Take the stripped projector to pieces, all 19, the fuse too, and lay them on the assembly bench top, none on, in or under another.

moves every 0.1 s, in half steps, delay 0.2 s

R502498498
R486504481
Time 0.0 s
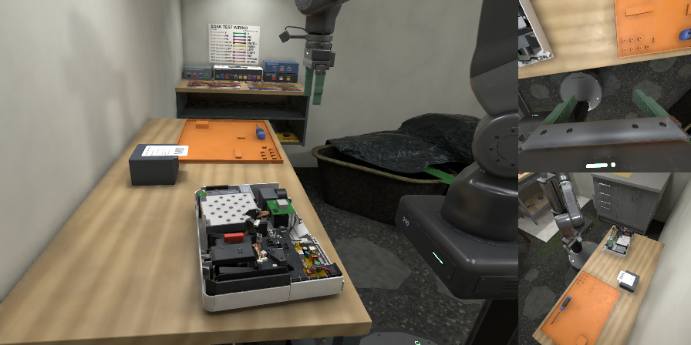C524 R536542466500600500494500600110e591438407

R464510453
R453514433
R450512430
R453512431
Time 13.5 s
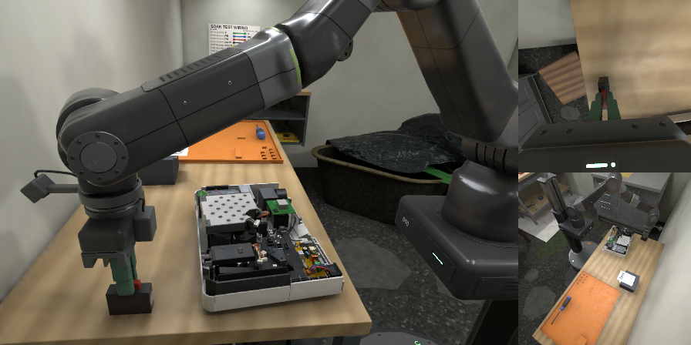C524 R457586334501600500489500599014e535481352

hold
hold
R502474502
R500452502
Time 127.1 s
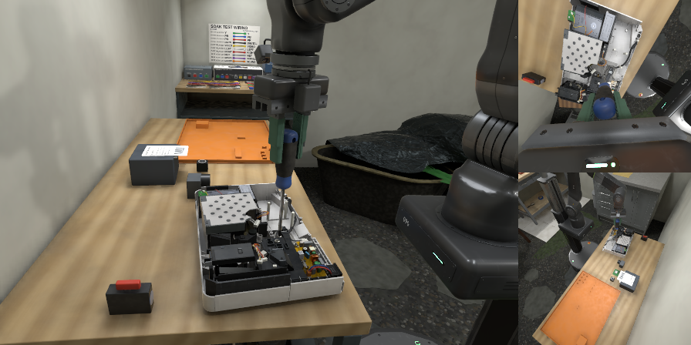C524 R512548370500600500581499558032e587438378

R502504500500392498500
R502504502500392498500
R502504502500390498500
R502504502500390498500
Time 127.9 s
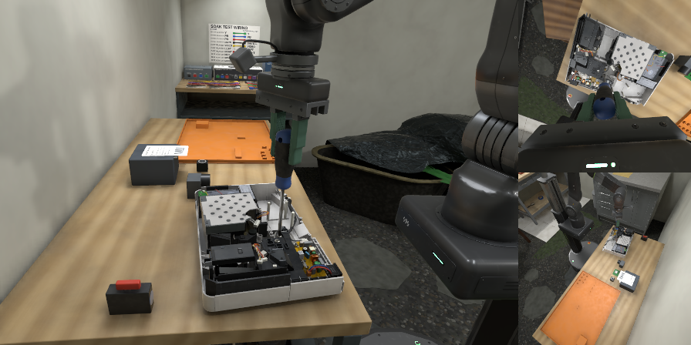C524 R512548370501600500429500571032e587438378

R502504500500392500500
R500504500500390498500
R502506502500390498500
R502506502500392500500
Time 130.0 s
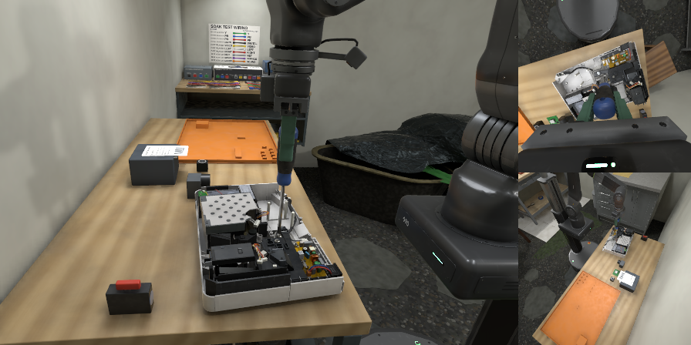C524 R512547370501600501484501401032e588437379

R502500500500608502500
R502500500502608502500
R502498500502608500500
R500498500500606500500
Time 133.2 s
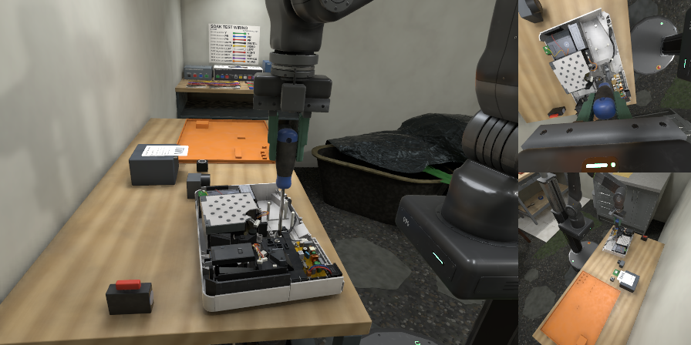C524 R512548370501600501600499508032e587438378

R500504500500404498500
R500504500500404498500
R500504500500402500500
R502504500498402500500
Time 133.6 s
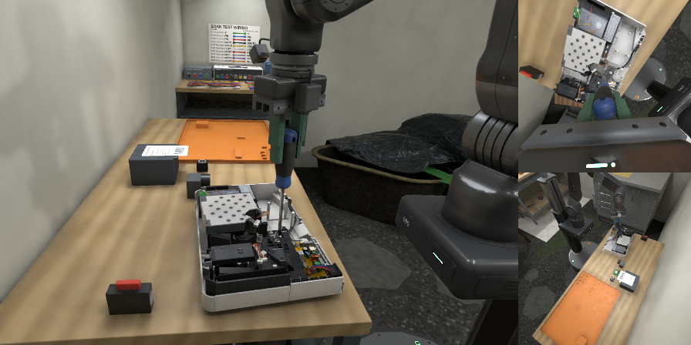C524 R511548370501600501570499572032e587438378

R502504500498404500500
R500504500500404498500
R500504500500402498500
R500506500500402500500
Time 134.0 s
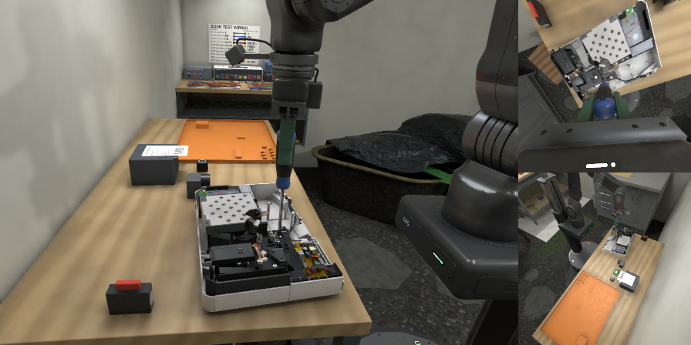C524 R511548370500600501504499600032e587438378

R502506502498404500500
R502506502500410500500
R502506500500444500500
R500506500500480500500
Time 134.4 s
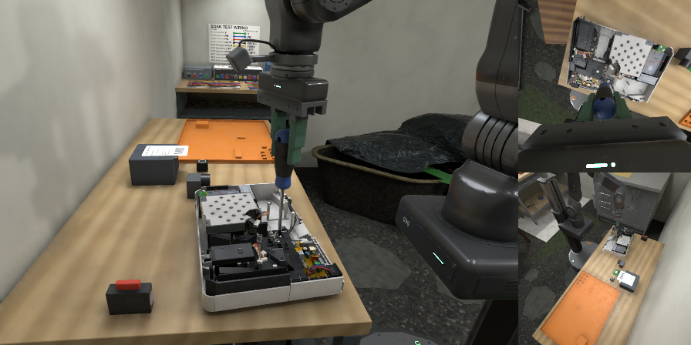C524 R511548370501600500437500578032e587438378

hold
hold
R502500502
R502494502
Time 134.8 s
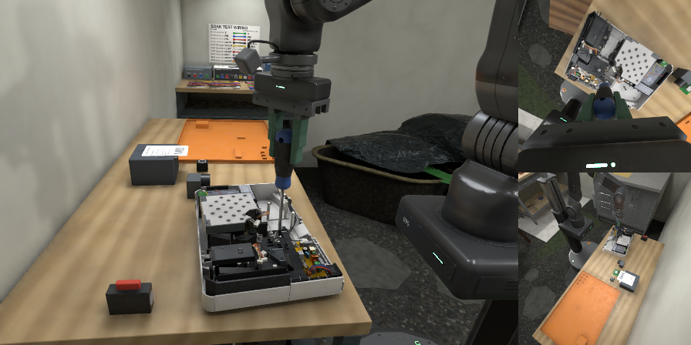C524 R511548370501600501425500566032e587438378

R502490502
R502486502
hold
hold
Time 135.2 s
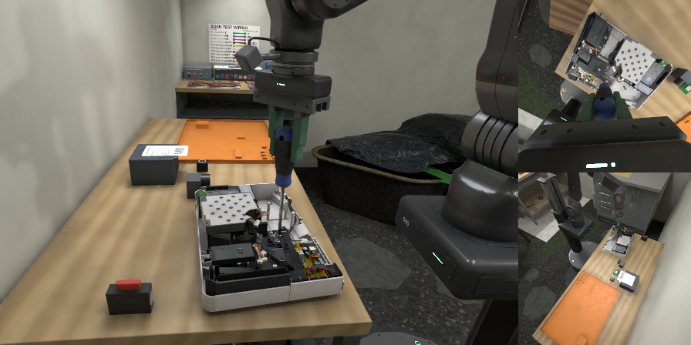C524 R511547370501600500425500566032e588437379

hold
R502488500
R502476500
R502472500
R502474502
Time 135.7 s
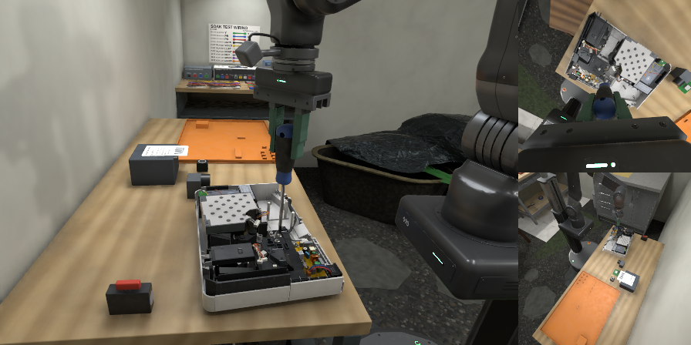C524 R512545370501600501425500566032e589437379

R502472500
R500474502500506500500
R495482510500544500500
R487492519500584500500
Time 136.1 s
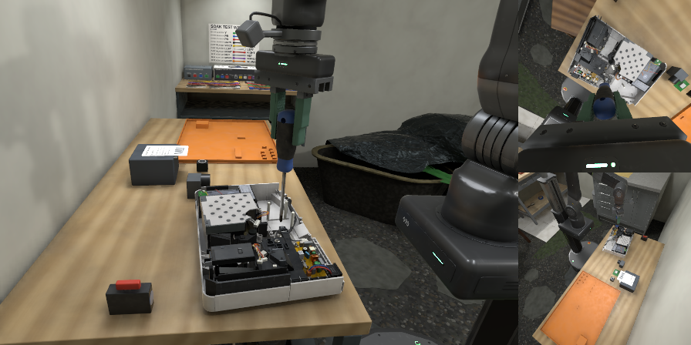C524 R512540370501600500425500566032e592436380

R484498521502602500500
R484500521502604500500
R486498521500604502500
R486496523500604502500
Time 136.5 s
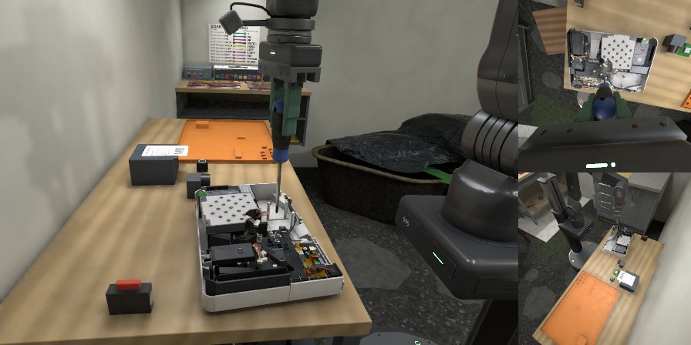C524 R509537373501600501469500595032e590437381

R486498521502606502500
R486500521502606500500
R483500519500604500500
R483500519500604502500
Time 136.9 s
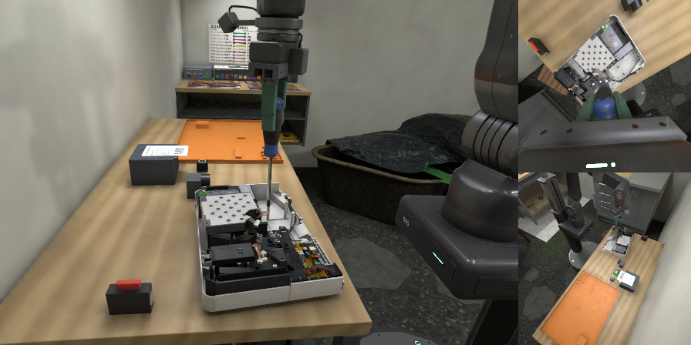C524 R505537378501600501547499589032e588437381

R491508513502606502500
R498514504502598502500
R502510500500560502500
R504502500500522500500
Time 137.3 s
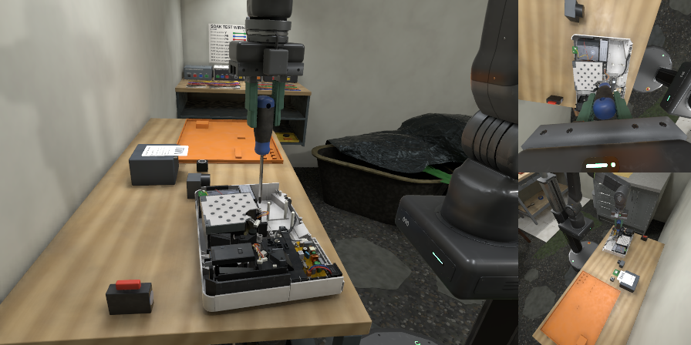C524 R502538381501600501596499528032e584438382

R504498500500504500500
R502498500
hold
R500504500
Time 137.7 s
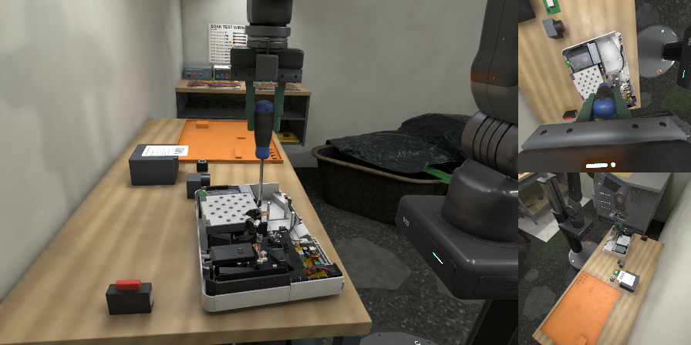C524 R502540381501600501600499501032e584438382

R500508500
R502508500
R502506500500494500500
R502504500500458500500
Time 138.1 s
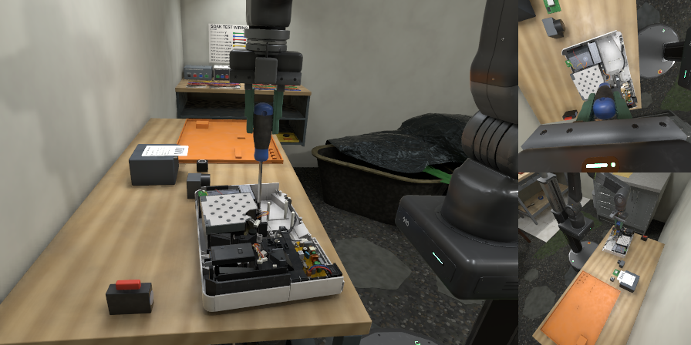C524 R502541381501600501600499501032e583439382

R502504502498418500500
R502504502498400500500
R502504500500396500500
R500504500500396500500
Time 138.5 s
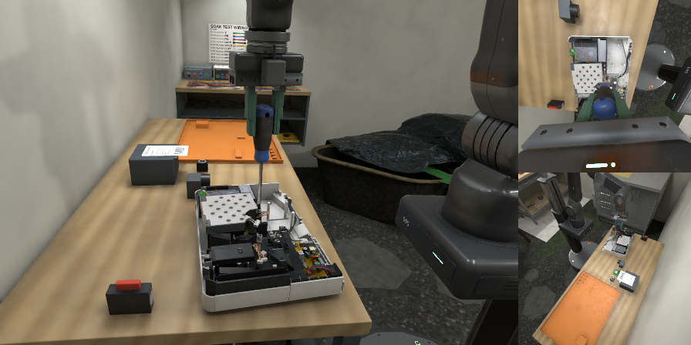C524 R502541381501600500591499541032e583439381

R500504500500396498500
R500504500500398498500
R502504500500398500500
R502504502500396500500
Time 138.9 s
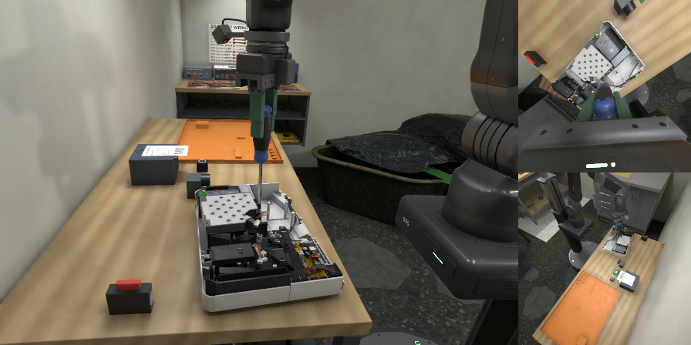C524 R502541381501600501536499593032e583439381

R502504502500396500500
R500504502500398500500
R500504502500398500500
R500504502500398500500
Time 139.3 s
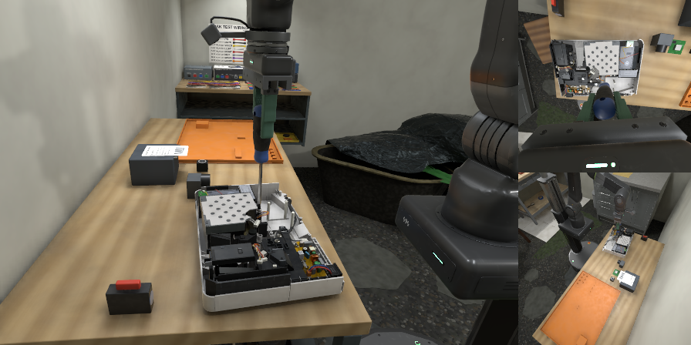C524 R502541381501600500469500595032e583439382

R500504502500398500500
R500504502500396500500
R502504502500396500500
R502504502500398502500
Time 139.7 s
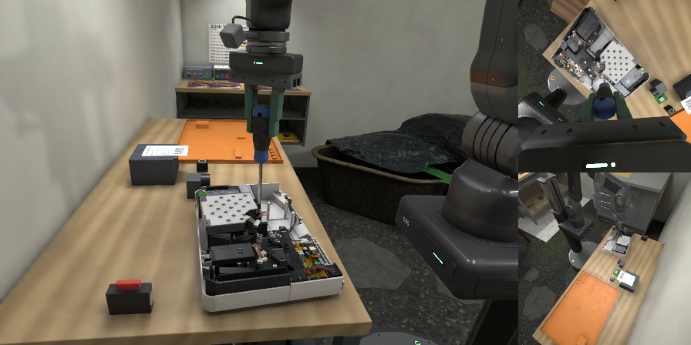C524 R502541381501600500407501537032e583439382

R502504502500398502500
R500504502502396500500
R500504502502396500500
R502504502500398500500
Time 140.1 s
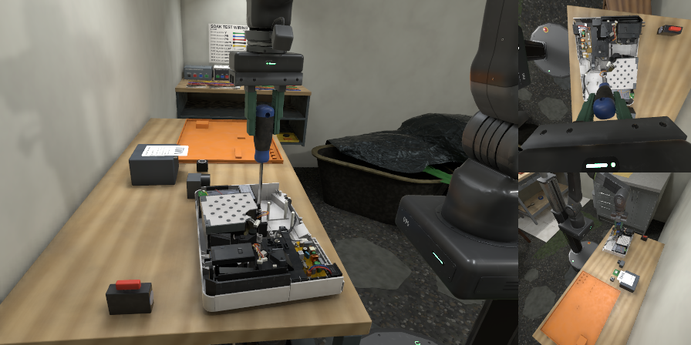C524 R502541381501600500404501471032e583439382

R502504502500398502500
R502504502500398502500
R500504502500404500500
R500504502500440500500
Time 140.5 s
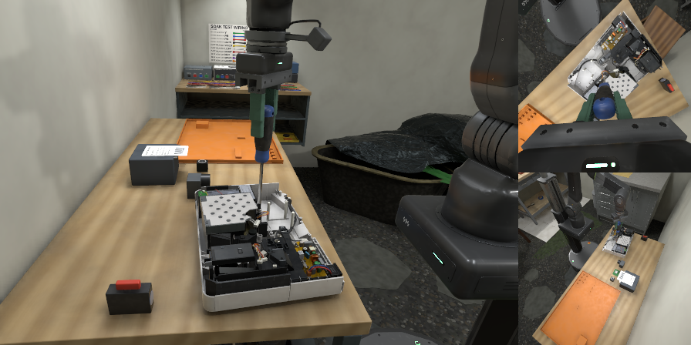C524 R502541381501600500462500408032e583439382

hold
R500506500502496502500
hold
R500506502
